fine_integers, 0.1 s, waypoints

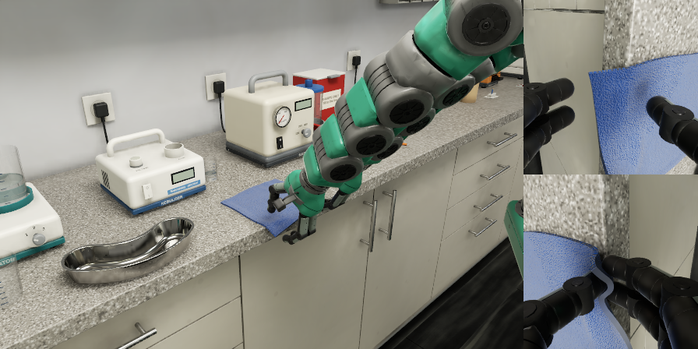R 593 -10 14, 49 -29 -82, -71 42 -57, 0, tips 0 -10 146, 12 2 147, -12 3 147. L 648 115 19, 50 -30 -82, 70 -41 58, 54, tips 0 36 146, 12 -35 147, -12 -35 146. Camera 426 856 473, 31 -86 -41, -94 -33 -2
59325,-974,1359,-13600,23883,-7428,0,0,-1015,14568,1152,173,14684,-1151,280,14727,64801,11487,1910,22359,12766,4011,5365,0,3568,14571,1151,-3500,14692,-1151,-3513,14650

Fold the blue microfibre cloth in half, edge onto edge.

59276,-963,1279,-13546,23900,-7464,17,0,1451,13153,1151,-1736,13579,-1152,-1704,13603,64896,11385,1210,22346,12820,4019,5363,0,3561,14567,1152,-3481,14729,-1152,-3549,14708
